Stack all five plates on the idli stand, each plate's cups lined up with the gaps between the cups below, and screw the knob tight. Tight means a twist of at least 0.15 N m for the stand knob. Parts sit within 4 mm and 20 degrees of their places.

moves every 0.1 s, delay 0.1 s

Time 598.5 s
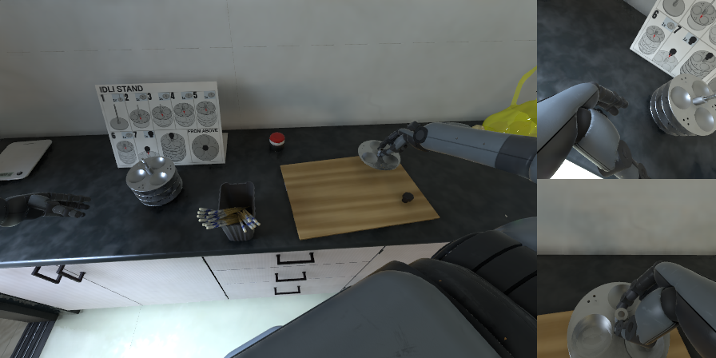C551 R606638396450586509531507595004t516529624i524556625m506544564r487542557e617555290 L379628331580559515552445435096t517513622i529394623m506393625r482393621e378559227

R457478502499492500500
R456479501499492500500
R455480499500492500500
R456481497500492500500
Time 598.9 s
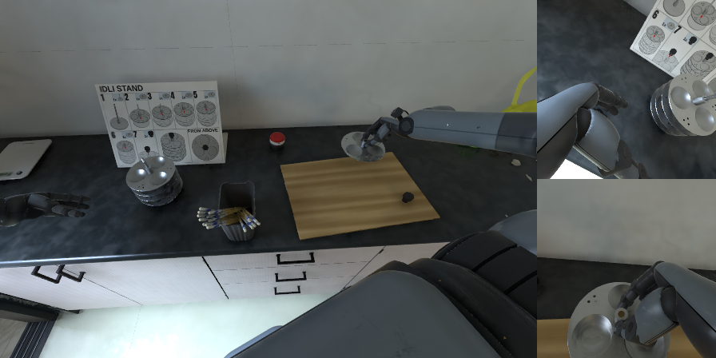C551 R588628397449586503519508598004t516529624i524556625m506544564r487542557e615544294 L379628330580559515552445435096t517513622i529394623m506393625r482393621e378559227

R456481497500492500500
R456483496500492500500
R455485495500492500500
R455487494499492500500
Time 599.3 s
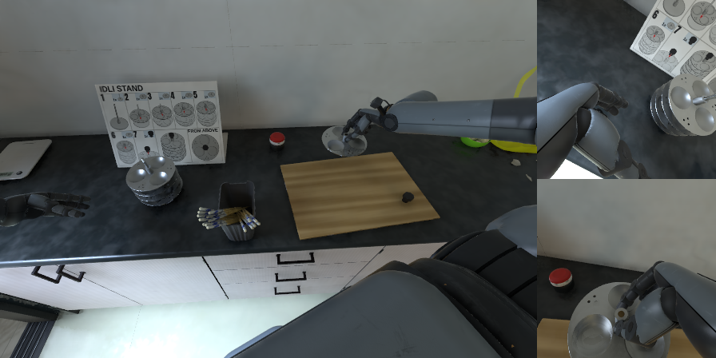C551 R569620396450587497508508599004t516529624i524556625m506544564r487542557e613539296 L379628331580559515552445435096t517513622i529394623m506393625r482393621e378559227

R456488493499492500500
R456488492500492501500t503511497i499491497m500501499r500501499
R455489490500493501500
R454490489500493500500
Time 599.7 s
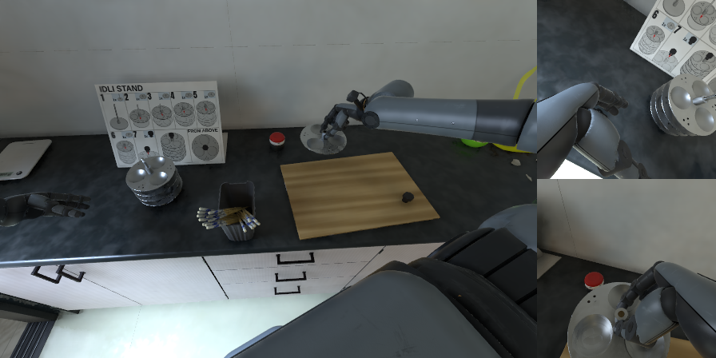C551 R550615393451587490496509600004t516530624i524556625m506544564r487542557e613545298 L379628330580559515552445435096t517513622i529394623m506393625r482393621e378559227

R454490488500493500500
R453490488500493500500
R454491487500493500500
R454491487500492501500
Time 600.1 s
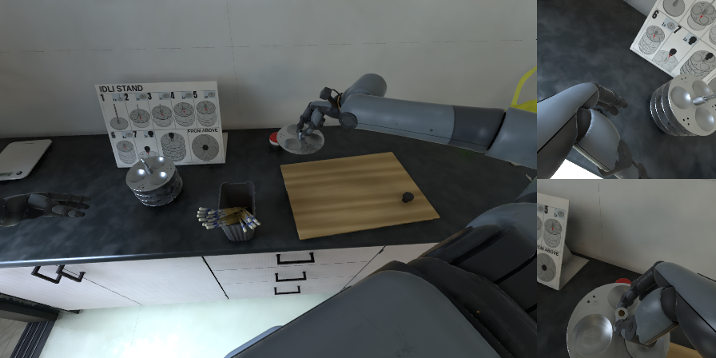C551 R530611388453587485486509599005t516530623i524557625m506545563r486543556e611554302 L379628331580559515552445435096t517513622i529394623m506393625r482393621e378559227

R454492486500492501500
R454493487500493500500
R453494488500493500500
R454494489500493500500
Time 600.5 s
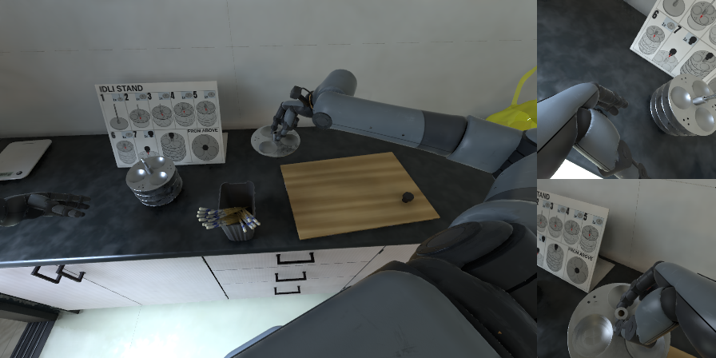C551 R510608383454587480475509596004t516530623i524557625m506545563r486543556e605564309 L379628331580559515553445435096t517513622i529394623m506393625r482393621e378559227

R455494490500493500500
R454495490500493500500
R452495490500493500500
R452496492500493500500
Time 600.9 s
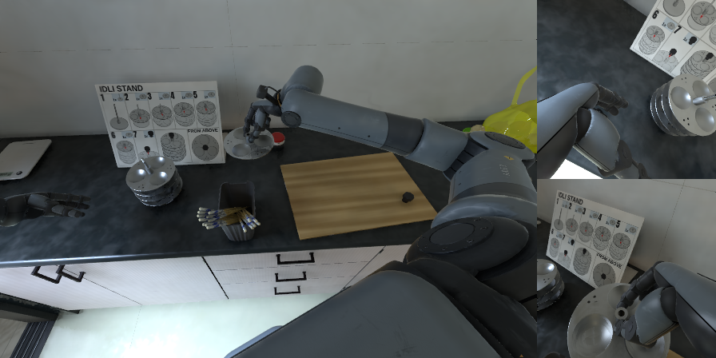C551 R490606378457587475465510593004t516530623i524557625m506545563r486543556e593572318 L379628331580559515553445435096t517513622i529394623m506393625r482393621e378559227

R453498493500493500500
R452499493500494500500e462506518
R452499494500495500500
R452499496500495501500
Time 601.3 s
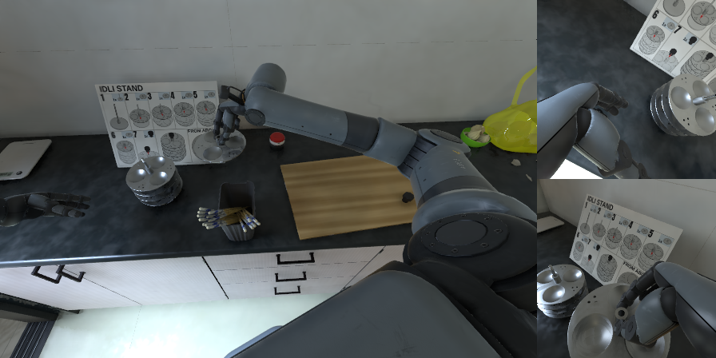C551 R469605375461587470455510589004t516530623i524557625m506545563r486543556e577576326 L379628331580559515553445435096t517513622i529394623m506393625r482393621e378559227

R451500497500495501500t504509498i499489496
R452500498500495500500
R452500499500495500500
R453500500500495500500
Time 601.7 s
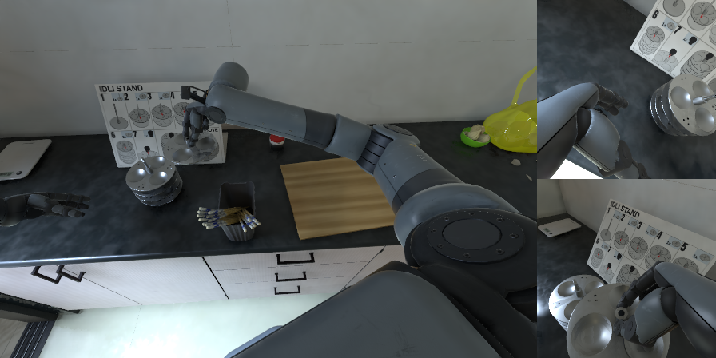C551 R448605374463587466448511585005t517530624i524557625m506545563r486543556e558577331 L379628331580559515553445435096t517513622i529394623m506393625r482393621e378559227

R455501499500495500500
R455501498501495501500
R456502497501496501500
R462505496500498501500t501510497i499490496
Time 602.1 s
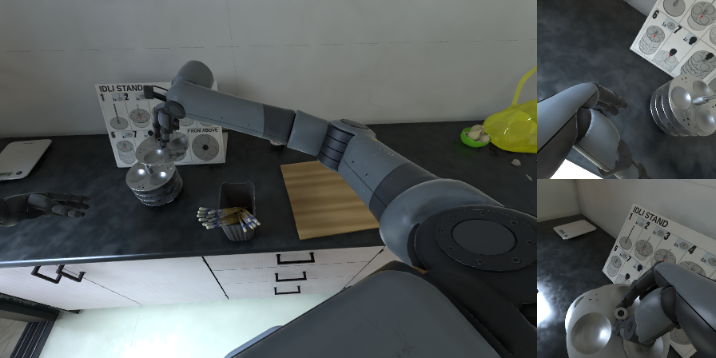C551 R428605374466587463441511580005t518530624i524557625m506545563r486543556e538575332 L379628330580559515553445435096t517513622i529394623m506393625r482393621e378559227

R469509497500499501500
R478510498
R486510499
R494506500
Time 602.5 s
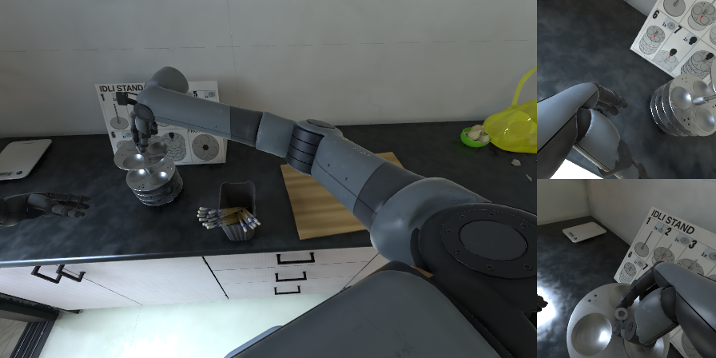C551 R414608372467587462439511578005t517530623i524556625m506545563r486543556e524573329 L379628331580559515552445435096t517513622i529394623m506393625r482393621e378559227

hold
R501499500
hold
hold
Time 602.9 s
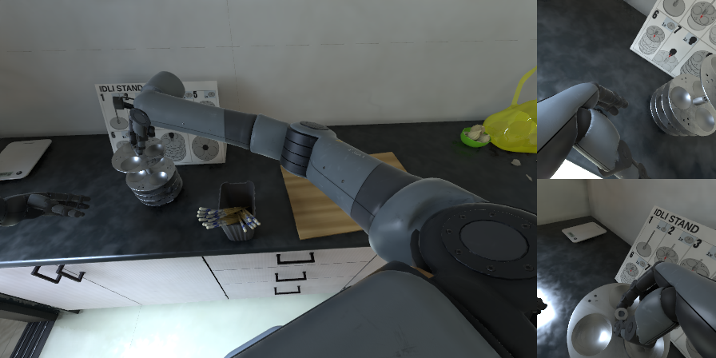C551 R412610372467587462439511579005t516530623i524556625m506545563r486543556e522574328 L379628331580559515552445435096t517513622i529394623m506393625r482393621e378559227

hold
R500501500
R500503499
R500504499501500500500e501498501
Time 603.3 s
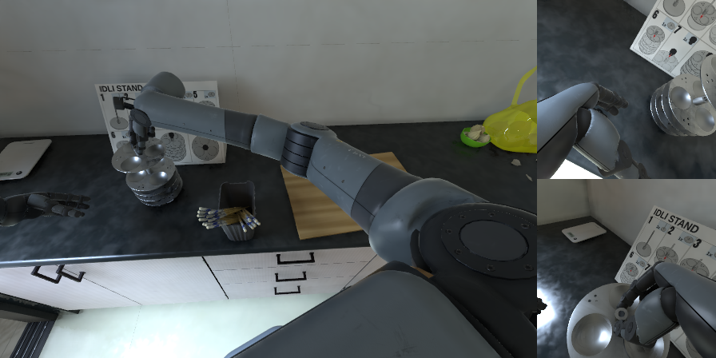C551 R412610372467587463439511579005t516530623i524556625m506545563r486543556e522574328 L379628331580559515552445435096t517513622i529394623m506393625r482393621e378559227

R500504500
R500503500501500500500
R500504499
R500504499
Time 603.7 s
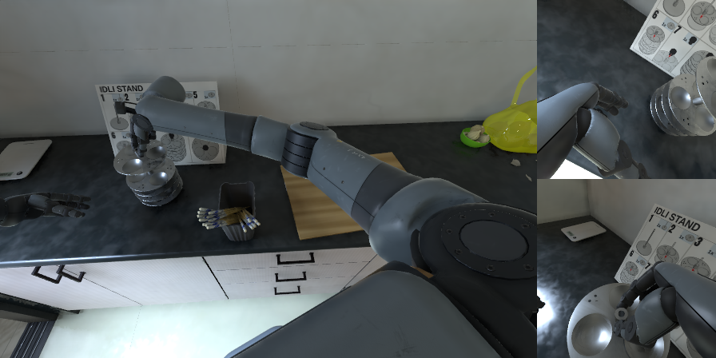C551 R412613372467587464439510579005t516530623i524556625m506545563r486543556e522574328 L379628331580559515552445435096t517513622i529394623m506393625r482393621e378559227

R500505500
R500505500
R500506499
R500506499
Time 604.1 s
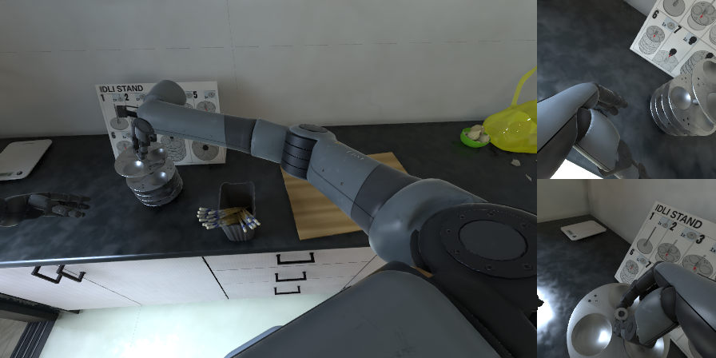C551 R412615372467587464439510579005t516530623i524556625m506545563r486543556e522575328 L379628331580559515552445435096t517513622i529394623m506393625r482393621e378559227

R500506499501500500500
R500505500
R501505500
R501505500500499500500
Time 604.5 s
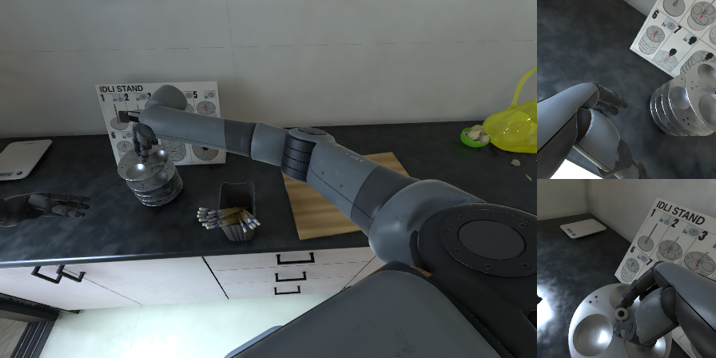C551 R412618372467587464439509579005t516529623i524556625m506545563r486543556e522576327 L379628331580559515552445435096t517513622i529394623m506393625r482393621e378559227

R500505500500498500500
R500505500500497500500
R500505500500496501500
R499505500500496501500
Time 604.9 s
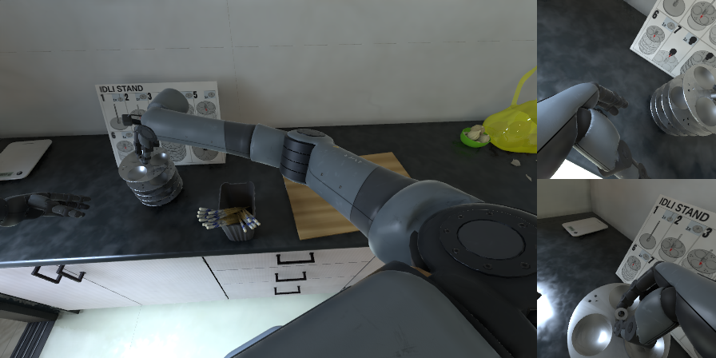C551 R412620372468587463437509577005t516529623i524556625m506545563r486543556e521577327 L379628331580559515552445435096t517513622i529394623m506393625r482393621e378559227

R499505500500496500500
R499504499500497500500
R500505500500498500500
R500506500
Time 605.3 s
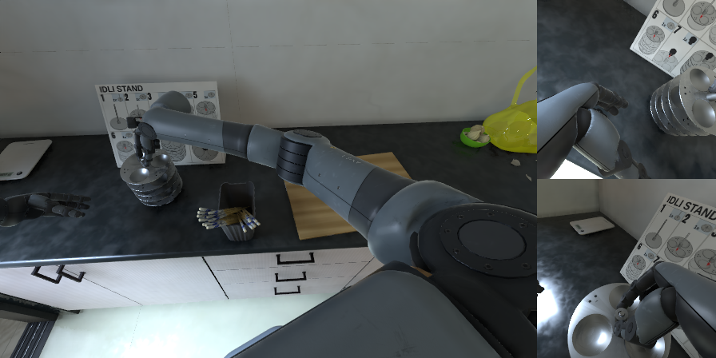C551 R411622372469587462433509573005t516529623i524556625m506545563r486543556e519577326 L379628331580559515552445435096t517513622i529394623m506393625r482393621e378559227

R500505500
R500504500
R500504500
R500504500
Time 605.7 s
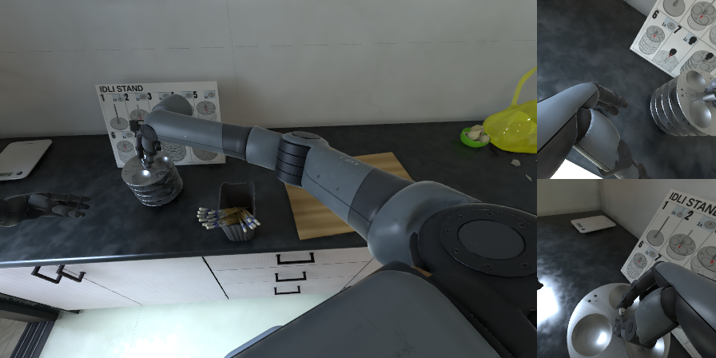C551 R411625372470587461432508573005t516529623i524556625m506545563r486543556e519577326 L379628331580559515552445435096t517513622i529394623m506393625r482393621e378559227

R500499500
hold
hold
hold
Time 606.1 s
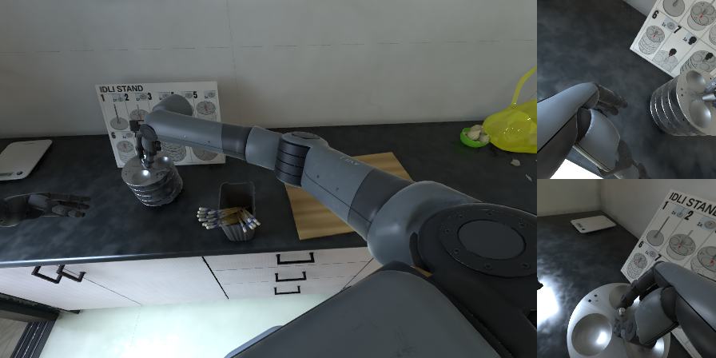C551 R411625372470587461432509573005t516529623i524556625m506545563r486543556e519577326 L379628331580559515552445435096t517513622i529394623m506393625r482393621e378559227

R500500499
hold
Rt502507499i500495499
Rt500501500i500499500
Rt500499500i500501500
Rt500498500i500501500
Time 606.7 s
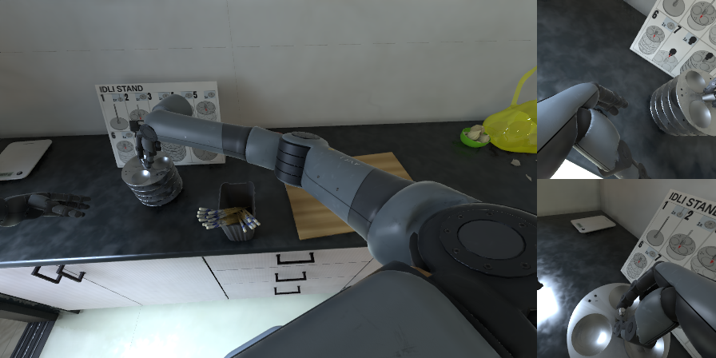C551 R411625372470587461432509573007t516528624i524558625m506545563r486543556e519577326 L379628331580559515552445435096t517513622i529394623m506393625r482393621e378559227

Rt500498500i500502500
Rt500498500i500502500
Rt501493500i501510500m500499503r500499503
Rt501489500i502515500m500499507r500499505
Rt501492500m500498507r500499505
Rt500497500m500500507r500499506
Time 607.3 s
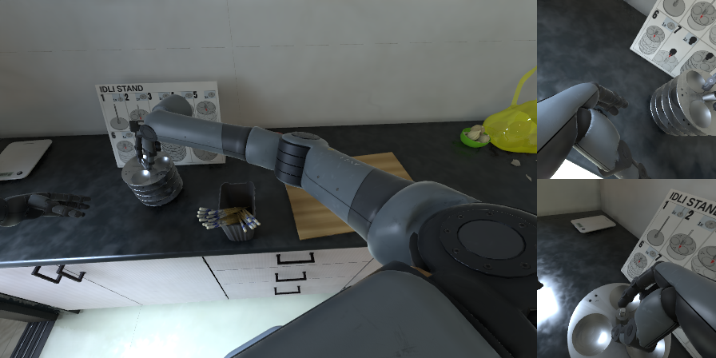C551 R411625372470587461432509573018t517521624i525567625m506544566r487542559e519577326 L379628331580559515552445435096t517513622i529394623m506393625r482393621e378559227

Rm500500505r500499505
Rt500501500r500499504
Rm500500502
hold
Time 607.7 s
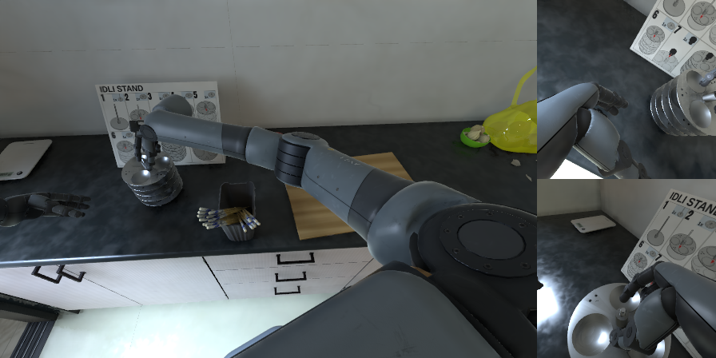C551 R411625372470587461432509573024t517518624i526574625m506544574r487541566e519577326 L379628331580559515552445435096t517513622i529394623m506393625r482393621e378559227

Rr500500501
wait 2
R504495504t500499500i500502500
R508489508t500498500i500503500
R514485513t500495500i500505500
R521484516t500498500i500502500
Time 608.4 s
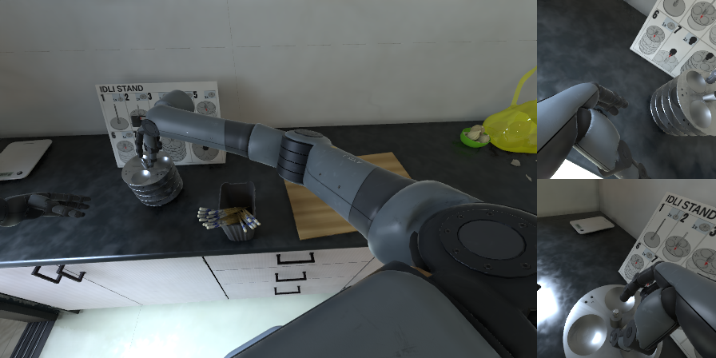C551 R414622374470587461432509573026t517517624i526576625m506544575r487540567e520577327 L379628331580559515552445435096t517513622i529394623m506393625r482393621e378559227

R531486514501502499500t500496500i500503500
R539488510502504498500t500498500
R545491506502505498500t500497500i500502500
R547492502502505498500i500502500
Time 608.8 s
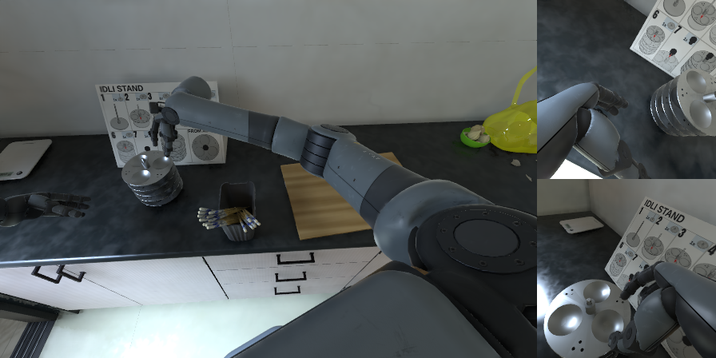C551 R428616379470589465435508576032t517513624i526579625m506544575r487540567e532577330 L379628330580558515552445435096t517513622i529394623m506393625r482393621e378559227

R548494499502505498500t500498500e550502503
R549496498502505498500t500498500i500502500
R548498499502505497500
R547499500502505497500
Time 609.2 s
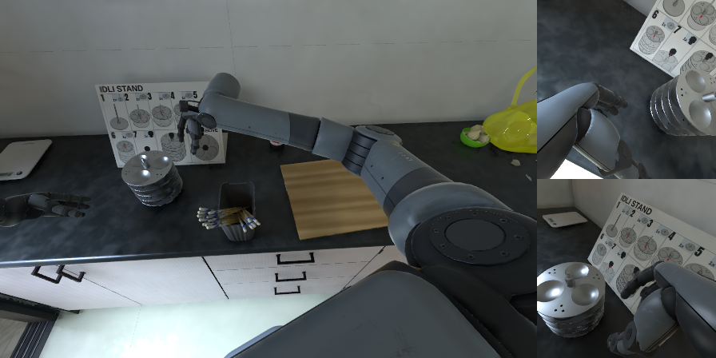C551 R449614379469591471442506581035t517511624i527581625m506544575r487540567e554578332 L379628331580558515552445435096t517513622i529394623m506393625r482393621e378559227

R546499501503505497500t500499500i500501500
R546500500502506496500t500498500i500502500
R546499500502506496500
R545500501502506496500
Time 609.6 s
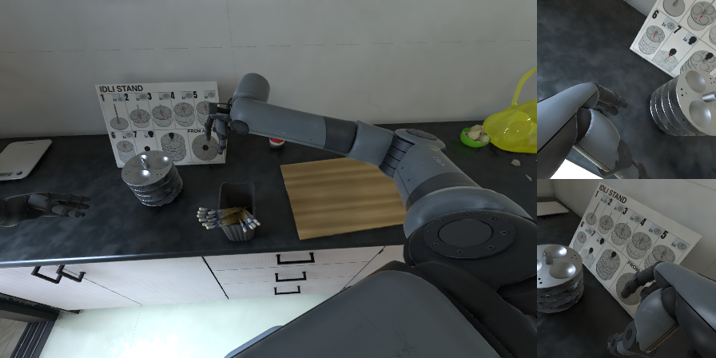C551 R469613379472593477450506586037t516510624i527583625m506544575r487540567e571578328 L379628331580558515552445435096t517513622i529394623m506393625r482393621e378559227

R540501501502505497500e531489489
R535501500502504497500
R526500499501503497500
R518501499501502498500
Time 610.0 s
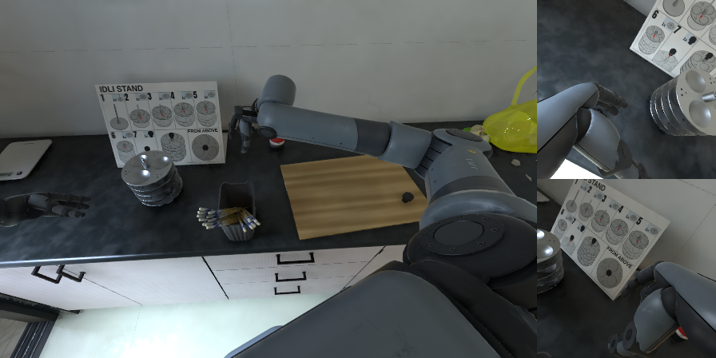C551 R485613380474595483456504590038t516509624i527584625m506544575r487540567e585574323 L379628331580559515552445435096t517513622i529394623m506393625r482393621e378559227

R509501500
R502500500500501500500
hold
hold
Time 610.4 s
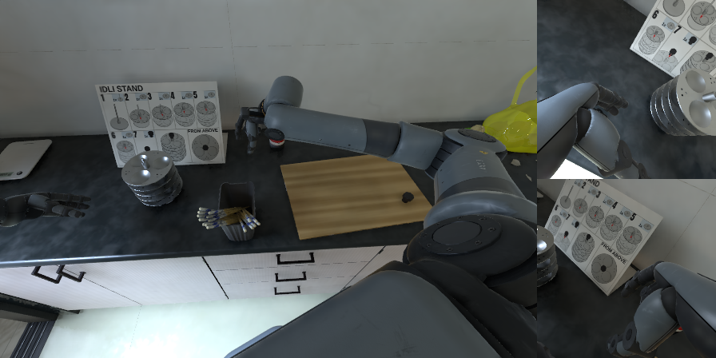C551 R488613379475595484458504591038t516509624i527584625m506544575r487540567e589573321 L379628331580559515552445435096t517513622i529394623m506393625r482393621e378559227

hold
R501500500
R503502500499499500500
R506504501499499501500e503507495
R510506502e505513491
